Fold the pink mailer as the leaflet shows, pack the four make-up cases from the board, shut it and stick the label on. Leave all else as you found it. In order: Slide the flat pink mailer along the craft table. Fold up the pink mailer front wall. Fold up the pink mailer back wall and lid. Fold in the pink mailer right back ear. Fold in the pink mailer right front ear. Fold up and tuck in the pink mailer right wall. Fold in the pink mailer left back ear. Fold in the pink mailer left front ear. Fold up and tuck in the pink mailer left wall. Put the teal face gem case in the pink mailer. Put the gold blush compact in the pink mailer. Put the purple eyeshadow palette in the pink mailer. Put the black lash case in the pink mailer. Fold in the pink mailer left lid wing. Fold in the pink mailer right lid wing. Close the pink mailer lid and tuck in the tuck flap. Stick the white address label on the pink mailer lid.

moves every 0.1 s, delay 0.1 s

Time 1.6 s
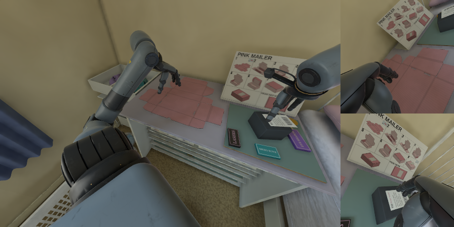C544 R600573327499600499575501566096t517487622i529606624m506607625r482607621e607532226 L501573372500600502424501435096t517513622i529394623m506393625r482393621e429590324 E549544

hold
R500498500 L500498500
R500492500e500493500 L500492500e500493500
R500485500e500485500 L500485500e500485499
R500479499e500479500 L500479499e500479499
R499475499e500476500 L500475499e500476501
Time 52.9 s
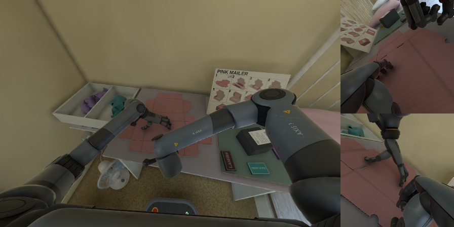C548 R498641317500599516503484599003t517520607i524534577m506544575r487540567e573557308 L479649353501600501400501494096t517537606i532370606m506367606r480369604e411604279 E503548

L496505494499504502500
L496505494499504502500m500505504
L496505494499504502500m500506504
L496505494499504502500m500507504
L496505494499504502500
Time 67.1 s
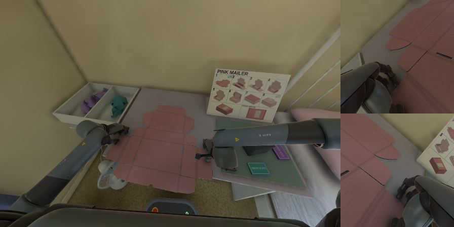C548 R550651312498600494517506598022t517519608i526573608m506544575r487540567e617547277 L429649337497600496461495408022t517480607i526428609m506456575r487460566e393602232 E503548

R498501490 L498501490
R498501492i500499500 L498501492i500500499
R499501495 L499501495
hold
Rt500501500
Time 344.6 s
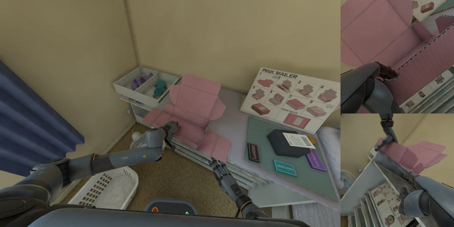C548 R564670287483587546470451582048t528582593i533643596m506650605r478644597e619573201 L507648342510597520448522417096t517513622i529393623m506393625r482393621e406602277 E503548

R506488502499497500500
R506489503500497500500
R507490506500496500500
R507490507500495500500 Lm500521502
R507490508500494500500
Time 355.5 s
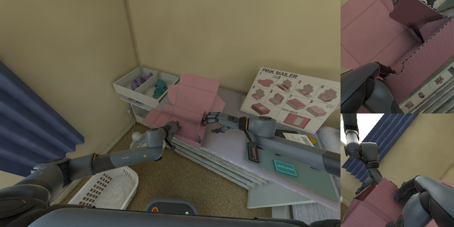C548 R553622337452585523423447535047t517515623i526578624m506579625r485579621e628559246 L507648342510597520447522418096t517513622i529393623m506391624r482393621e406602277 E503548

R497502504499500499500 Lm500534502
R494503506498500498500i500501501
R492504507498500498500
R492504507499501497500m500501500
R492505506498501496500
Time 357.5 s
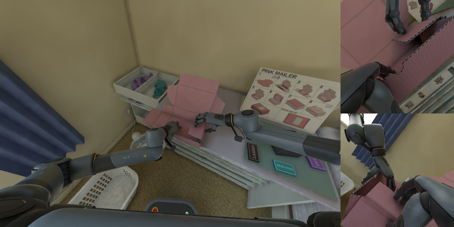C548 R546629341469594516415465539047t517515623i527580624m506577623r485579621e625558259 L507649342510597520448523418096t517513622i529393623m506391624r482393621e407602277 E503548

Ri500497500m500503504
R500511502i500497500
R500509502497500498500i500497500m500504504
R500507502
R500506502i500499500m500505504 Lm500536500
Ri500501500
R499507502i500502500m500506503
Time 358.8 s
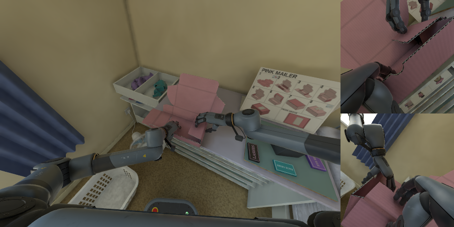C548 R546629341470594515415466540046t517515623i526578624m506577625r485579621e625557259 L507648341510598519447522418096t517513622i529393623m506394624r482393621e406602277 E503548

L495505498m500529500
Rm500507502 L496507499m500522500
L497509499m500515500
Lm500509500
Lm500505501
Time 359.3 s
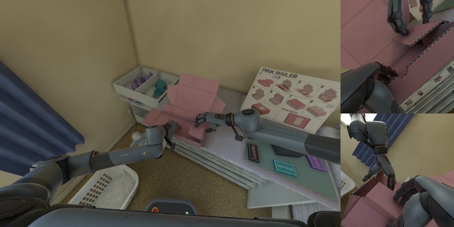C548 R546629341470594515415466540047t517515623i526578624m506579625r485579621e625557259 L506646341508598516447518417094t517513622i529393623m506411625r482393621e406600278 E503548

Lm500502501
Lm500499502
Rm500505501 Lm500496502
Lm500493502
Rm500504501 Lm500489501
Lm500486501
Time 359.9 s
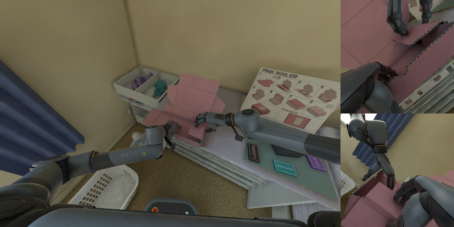C548 R546629341470594515415466540048t517515623i526578624m506581625r485579621e626557259 L506646340508598516447518417095t517513622i529393623m506409626r482393621e406600279 E503548

Rm500502501 Lm500484500
Lm500485499
Rm500501501 Lm500489498
L500505502
Rm500500502 L500500503
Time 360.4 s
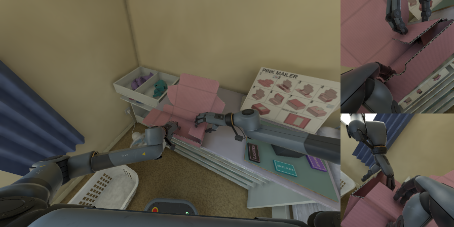C548 R546629341470594515415466540048t517515623i526578624m506581625r485579621e626557259 L506647340508599515448517416096t517513622i529393623m506390625r482393621e406601278 E503548

L501496505m500501500
Rm500499502 L502494506m500503500
L503495506m500505500
Rm500499501 L503496506
L502496507
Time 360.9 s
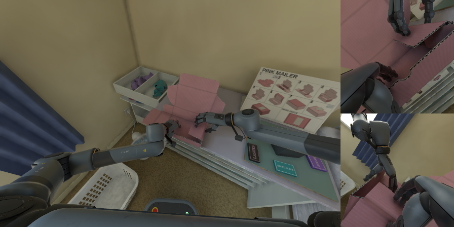C548 R546629341470594515415466540048t517515623i526578624m506580625r485579621e626557259 L507645342507599513447515416096t517513622i529393623m506390624r482393621e407599280 E503548

L502496508
Rm500498500 L503497508
L503497507
Rm500498500 L502498505
Rm500498500 Lt500499500
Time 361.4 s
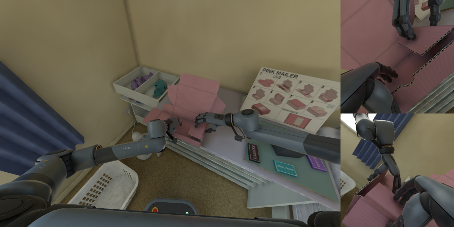C548 R546630341470594514415467540048t517514623i526578624m506580625r485579621e625557258 L508643345507599513448515416096t517514622i529393623m506392624r482393621e408599282 E503548

hold
Rt500501501m500497500
hold
Rt499502500
hold
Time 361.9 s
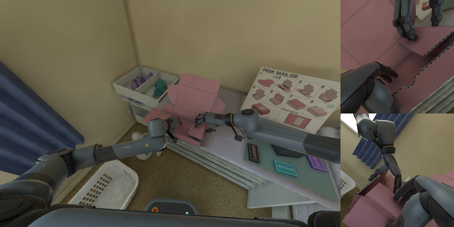C548 R546630341470594514415467540048t517514624i526578624m506580625r485579621e625557259 L508643345507599513448515416096t517513622i529393623m506392624r482393621e409599283 E503548

Rm500497499
Rt500502500m500496499
hold
Rt500503500
hold
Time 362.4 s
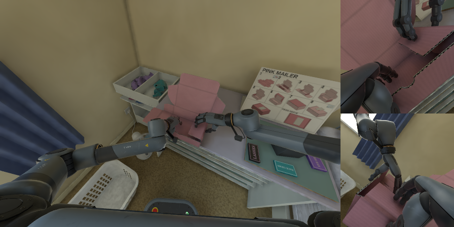C548 R546630341470594514415467540048t517514624i526578624m506579625r485579621e625557259 L508643345507599513448515416096t517513622i529393623m506392624r482393621e409599283 E503548

hold
Rm500495499
hold
hold
Rt500504500
hold
Rm500495500
hold
hold
hold
Rt501504499
hold
hold
hold
Rt501505500
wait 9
Rm500495499
hold
hold
hold
Rt500506500
hold
Rm500494500
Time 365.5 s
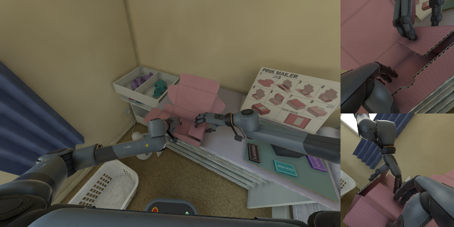C548 R546630341470594514415467540047t517515624i526578624m506579624r485579621e625557259 L508643345507599513448515416096t517513622i529393623m506392624r482393621e409599283 E503548

hold
Rt501505500
Rm500494499
hold
hold
hold
hold
hold
Rt501506499
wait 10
Rm500495498
hold
hold
R500502500
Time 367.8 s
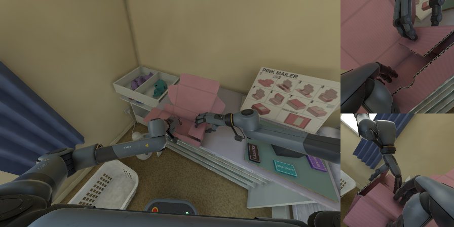C548 R546630341470594514414467540046t517516623i526578624m506578623r485579621e625557259 L508643345507599513448515416096t517513622i529393623m506392624r482393621e409599283 E503548

Rt501505500m500496500
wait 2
Rm500496500
hold
Rm500497501
Rt501504500
hold
Rm500498500
hold
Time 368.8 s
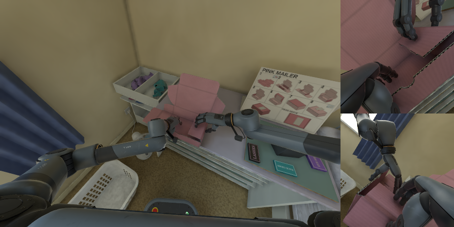C548 R546630341470594514415467540046t517516624i526578624m506577625r485579621e625557259 L508643345507599513448515416096t517513622i529393623m506392624r482393621e409599283 E503548

hold
Rt500504499
Rm500499500
L501498501
L503487505e501492508
Rt501503500 L505474508
L504466507501499500500
L503464503502498499500
Rt500502500 L502462502504496498500
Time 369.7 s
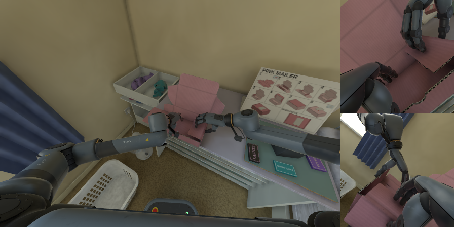C548 R546630340470594514415467540045t517516623i526578624m506578624r485579621e625558259 L510634347507599514448515416096t517513622i529393623m506392624r482393621e409595287 E503548

Rm500499500 L502463503505495497500
L504463507505496497500e502492509
Rt500501500 L506464510505499498500
L506464512505500498500
L506465511505500497500
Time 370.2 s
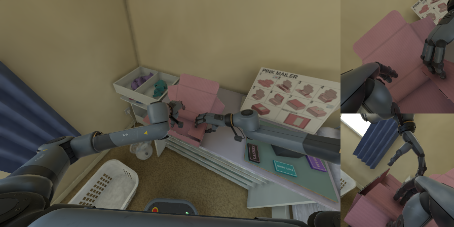C548 R546631340470594514415467540045t517516623i526578624m506578624r485579621e625558259 L512614351510597522454525415096t517513622i529393623m506392624r482393621e410592291 E503548

L506464512505500497500
Rt500501500 L506465513505500497500
L508467515505500498500
Rt500500501 L510469517504500498500e510487515
Rm500500501 L510469519504500498500e511486515
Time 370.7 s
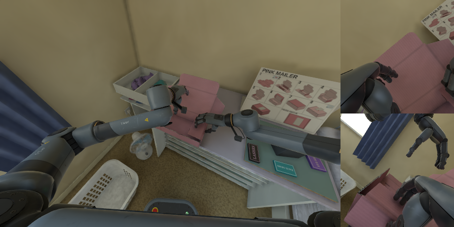C548 R546630340470594514415467540046t517516623i526578624m506578624r485579621e625558259 L516595358515594531455535417096t517513622i529393623m506392624r482393621e414587297 E503548

L511471520504500497500e512487514
L511473521504500497500
Rt500500499 L511476523504500498500
L514484528
L516493532
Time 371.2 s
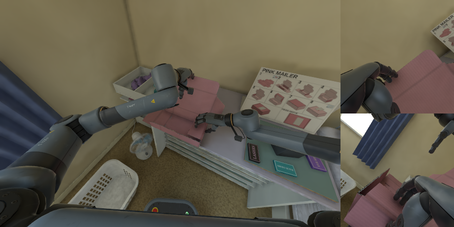C548 R546630340470594514415467540046t517515624i526578624m506578625r485579621e625557259 L522579369519591538457542420096t517513622i529393623m506392624r482393621e421579305 E503548

Rm500501500 L516504530
L514514525
L508525515
L503531506
L500522501
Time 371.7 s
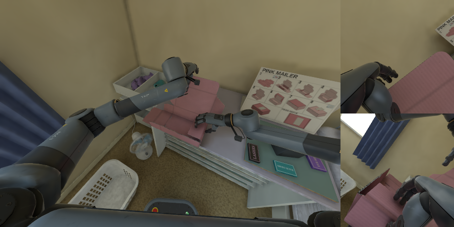C548 R546630340470594514415467540047t517515623i526578624m506578624r485579621e625557259 L529583382519591538457542420096t517513622i529393623m506392624r482393621e431578308 E503548

L499508500
hold
hold
Rm500501501
hold
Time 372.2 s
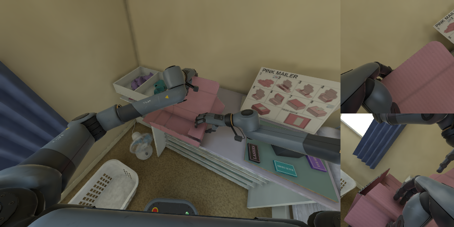C548 R546630340470594514415467540047t517515623i526578624m506578624r485579621e625557259 L529588383519590538457543420096t517513622i529393623m506392624r482393621e431581307 E503548

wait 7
Rm500502500
hold
hold
hold
hold
Rm500500501
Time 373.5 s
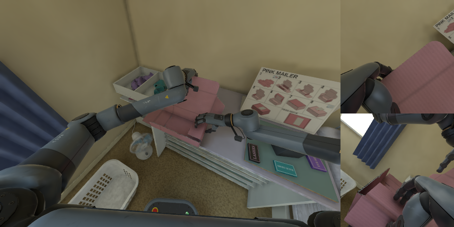C548 R546630340470594514415467540047t517515623i526578624m506579625r485579621e625557259 L529588383519590538457543420096t517513622i529393623m506392624r482393621e431581307 E503548

hold
hold
hold
Rm500499500
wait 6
Rm500499500
Rt500500501
hold
hold
hold
hold
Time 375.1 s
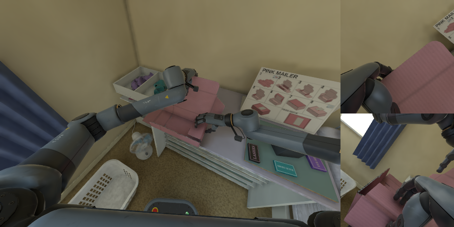C548 R546630340470594514415467540047t517515624i526578624m506579625r485579621e625557259 L529588383519590538457543420096t517513622i529393623m506392624r482393621e431581307 E503548

hold
Rt500501499m500498500
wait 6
Rt501502500 L497500496
L494499492e491500498
L492499490e489500497
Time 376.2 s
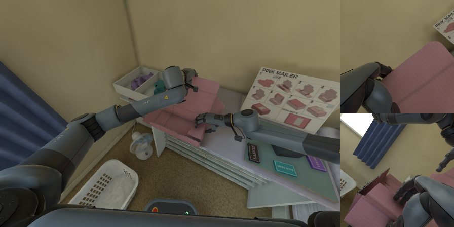C548 R546630340470594514415467540047t517515623i526578624m506579625r485579621e625557259 L529588381519590538457543420096t517513622i529393623m506392624r482393621e430581307 E503548

L492500489e490502496
L493500489i500501500e491503495
Rm500499499 L493500490500499500500e492503496
Rt500502500 L494500490i500502501e492503496
L494501489i500502501e492503495
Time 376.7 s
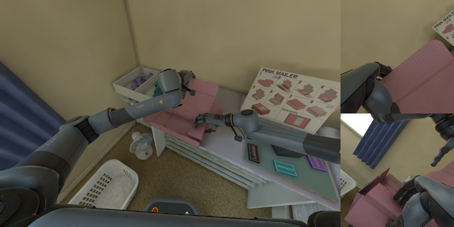C548 R546630340470594514414467540047t517515623i526578624m506578624r485579621e625557259 L525587376519590539458543420096t517513622i529394623m506392624r482393621e425582305 E503548

Rm500499500 L494501489
L494501489
L494501490i500503500
L494502490i500504501
Rm500499501 L494501489i499505501
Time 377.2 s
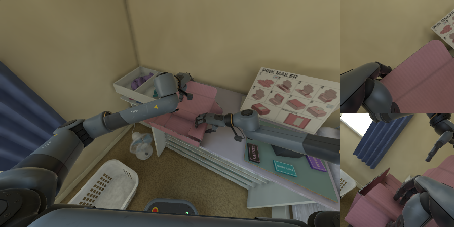C548 R546631340470594514415467540047t517515623i526578624m506578624r485579621e625558259 L521588370519590539458543420096t517513622i529396623m506392624r482393621e421584302 E503548

L494501490i499507502
L496501494i499508502
Li499507502
Rt500502500 L500501500i499506502
hold
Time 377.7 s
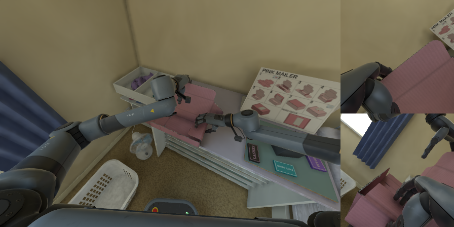C548 R546631340470594514415467540047t517515623i526578624m506578625r485579621e625558259 L520588366519590539458543420096t517512622i528404626m506392624r482393621e418585301 E503548

Li500503501
Li500500499
Li500498499
hold
Rm500500499 Li500498500
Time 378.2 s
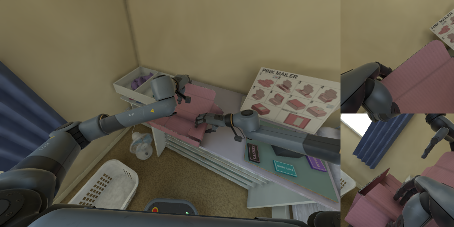C548 R546631340470594514415467540047t517515624i526578624m506578625r485579621e625558259 L520588366519590539458543420096t517512622i528405626m506392624r482393621e418585301 E503548

hold
hold
hold
Rm500500501 Li500503500
Li500503500
Li500503501
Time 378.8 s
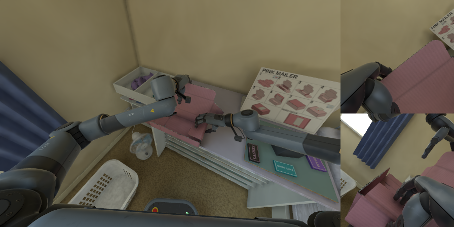C548 R546631340470594514415467540047t517515624i526578624m506579624r485579621e625558259 L520588366519590539458543420096t517512622i528403625m506392624r482393621e418585301 E503548

Li500503501
Li500503501
Li500502500
Li500501500
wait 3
Rt499503500 Li500500501
hold
Li500498499
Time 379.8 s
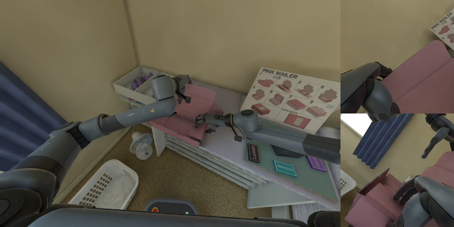C548 R546631340470594514415467540047t517515624i526578624m506578625r485579621e625558259 L520588366519590539458543420096t517512622i528404626m506392624r482393621e418585301 E503548

Li500498498
Rt500502500 Li500496498
Li500498500
Li500500501
Li500503501
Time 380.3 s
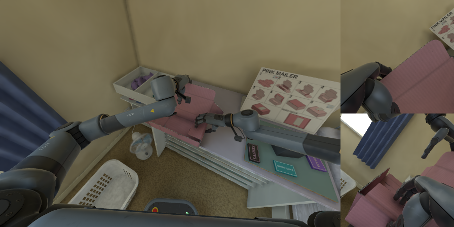C548 R546631340470594514415467540046t516516624i526578624m506579625r485579621e625558259 L520588366519590539458543420096t517512622i528401625m506392624r482393621e418585300 E503548

Li500501500
Rt501501500
Li500500501
Rm500499500 Li500499500
Li500501500
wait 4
Rt500501500
hold
hold
Li500501500
hold
Rt501500500m500498499
Li500501500
hold
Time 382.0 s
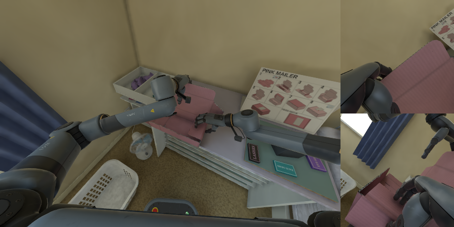C548 R546631340470594514414467540047t517515624i526578624m506579625r485579621e625558259 L520588366519590539458543420096t517512622i528403625m506392624r482393621e418585300 E503548

Li500502500
Rt500501500m500499500 Li500502501
hold
Li500502501
hold
L501500503
L503499506
Rm500499500 L504498507i500499500
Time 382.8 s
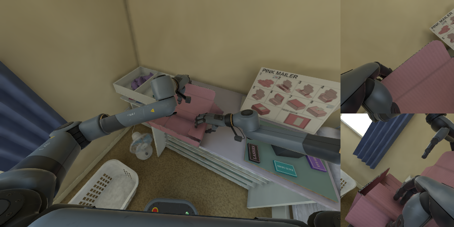C548 R546631340470594514414467540047t517515624i526578624m506578624r485579621e625558259 L520588367519590539458543420096t517512622i528405626m506392624r482393621e419585301 E503548

Rm500499501 L504498507
Rt499501499 L502498505i500498499
L501499501i501493498
Li501490497
Li501492498
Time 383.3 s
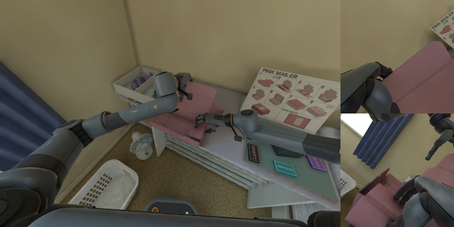C548 R546631340470594514415467540046t516515623i526578624m506578625r485579621e625558259 L521587369519590539458543420096t517512622i528402625m506392624r482393621e421584302 E503548

hold
Rt500501501
hold
hold
Rt501500500
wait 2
Rm500500499
hold
R500501500
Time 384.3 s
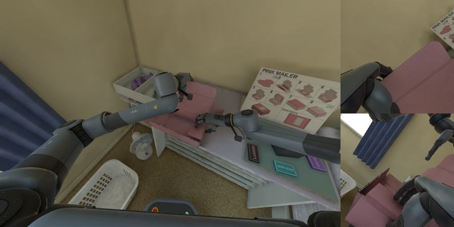C548 R546631340470594514415467540047t517515624i526578624m506578625r485579621e625558259 L521587369519590539458543420096t517513622i529394623m506392624r482393621e421584302 E503548

R499503498500501500500
R499505497500503500500t500501500
R499505497
R499506498500501499500m500499501
R499506498499501498500
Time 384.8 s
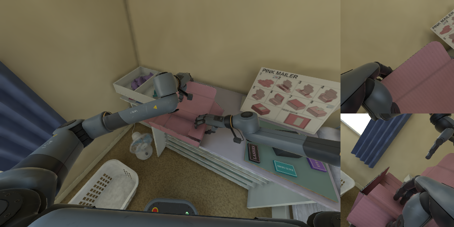C548 R546632340471594515416467542047t517515624i526578624m506579624r485579621e626558258 L521587369519590539458543420096t517513622i529394623m506392624r482393621e421584302 E503548

R500507499499500498500
R500506500499500497500t500499500m500498500
R500507500498500497500
R500506500498500497500
R500507501498500497500
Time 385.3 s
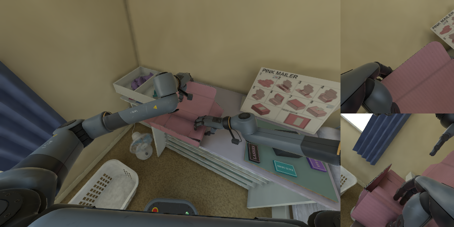C548 R546635339475596514415471543047t517515624i526578624m506578625r485579621e625558259 L521587369519590539458543420096t517513622i529394623m506392624r482393621e421584302 E503548

R499507501498500497500
R499507501498500496500
R499506500498500496500
hold
R500502500
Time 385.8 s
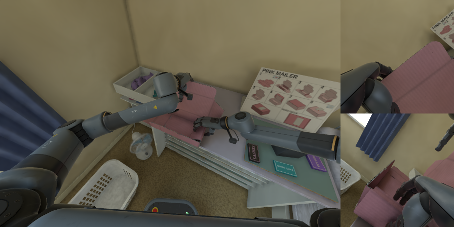C548 R546638339480597511413477544047t517515624i526578624m506578625r485579621e624556263 L521587369519590539458543420096t517513622i529394623m506392624r482393621e421584302 E503548

hold
hold
hold
hold
Ri500500501
hold
hold
Ri500499500
hold
hold
Ri500499499m500499500
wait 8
Rm500500501
hold
hold
Rm500499500
hold
Ri500498501
hold
Rm500499499
hold
hold
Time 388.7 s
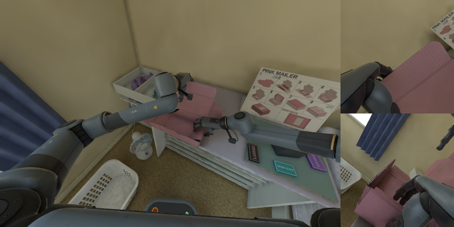C548 R545638339481598510413478544047t517515624i526578625m506579624r485579621e624556264 L521587369519590539458543420096t517513622i529394623m506392624r482393621e421584302 E503548

Ri500499499
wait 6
Rm500499501
hold
hold
Li500500499
Rm500499500
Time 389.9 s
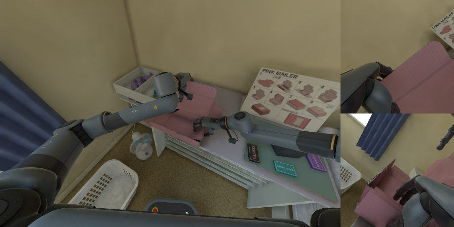C548 R546638339481598510413478544047t517515624i526578624m506579625r485579621e624556264 L521587369519590539458543420096t517513622i529394623m506392624r482393621e421584302 E503548

Li500499500
Li500500501
Li500500501
Rm500499499
hold
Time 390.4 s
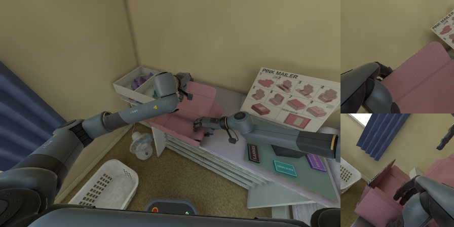C548 R546638339481598510413478544047t517515624i526578624m506578625r485579621e624556264 L521587369519590539458543420096t517513622i529393623m506392624r482393621e421584302 E503548

Li500502500
Ri500499501
hold
hold
R502504499499500499500t500504500i500499500m500500501r500496500 Li500496499
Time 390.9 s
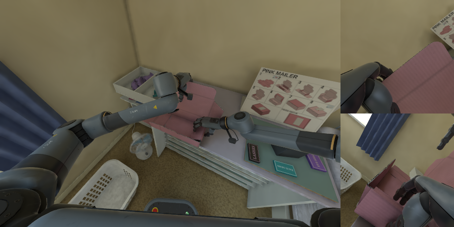C548 R546638339481598510413478544047t517515624i526578625m506578624r485579621e624556264 L521587369519590539458543420096t517513622i529398625m506392624r482393621e421584302 E503548

R503507499499500498500t500505500m500501500r500495500
Rt500505500r500495500 Li501495498
R501503500t500501500i500497499m500499500r500499500
Rt500504499i500494499m500497500r500499500
Li500496498
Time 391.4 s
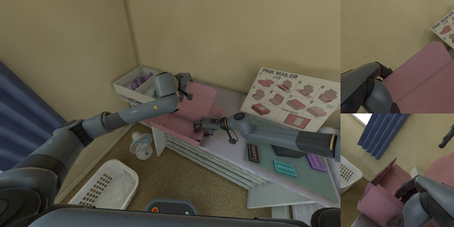C548 R546640339482598510413480544043t517519624i526578625m506579624r485575621e624556264 L521587369519590539458543420096t517512622i529395624m506392624r482393621e421584302 E503548

Rt500505500i500494500
Rt500504500m500498500r500498500
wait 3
Li500495498
hold
hold
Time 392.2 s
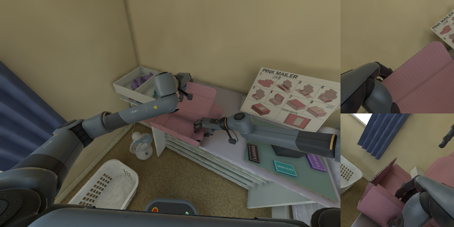C548 R546640339482598509413480545040t517520624i526576625m506577625r485574621e624556264 L521587369519590539458543420096t517512622i529394624m506392624r482393621e421584302 E503548

hold
Li500498499
Li500501500
R503502499
R505503498
R504503498 Li500498499
Rt501503499r500498499 Li500497499
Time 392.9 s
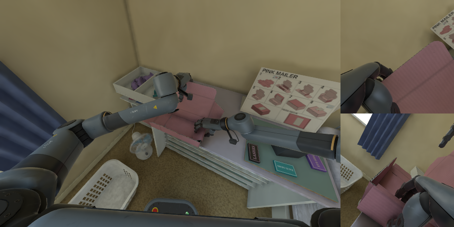C548 R547640339482598510413480545039t517521624i526576625m506577625r485574621e624556263 L521587369519590539458543420096t517513622i529397624m506392624r482393621e421584302 E503548

Li500496498
Li500495498
Rr500499500
hold
Li500496498
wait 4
Li500496498
hold
Li501495498
hold
hold
Li500501500
